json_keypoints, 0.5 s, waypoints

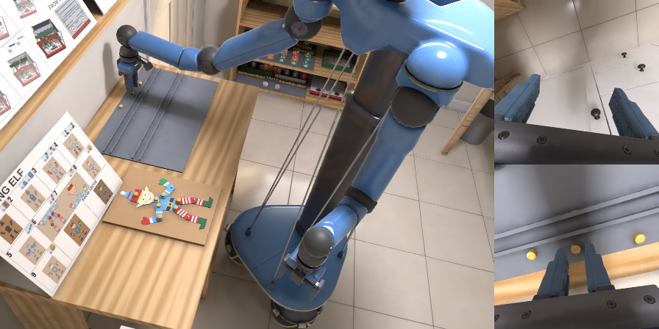R 437 -694 48, 0 1 -100, 79 61 0, 25. L 407 303 28, 3 1 -100, -26 97 0, 94. Base. Camera 964 578 1120, -47 -49 -74, -80 58 13
{"right": {"points": [436.7, -694.9, 167.9, 418.9, -707.7, 47.8, 454.1, -680.5, 48.0]}, "left": {"points": [404.0, 302.0, 147.6, 392.6, 357.8, 27.6, 422.1, 247.7, 27.7]}, "base": [0.0, 0.0, 0.000]}

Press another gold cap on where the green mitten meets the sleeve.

{"right": {"points": [436.4, -697.8, 161.4, 418.9, -711.0, 41.4, 453.6, -684.2, 41.4]}, "left": {"points": [404.4, 302.0, 147.4, 393.0, 357.9, 27.4, 422.5, 247.8, 27.5]}, "base": [-0.1, -0.1, 0.000]}
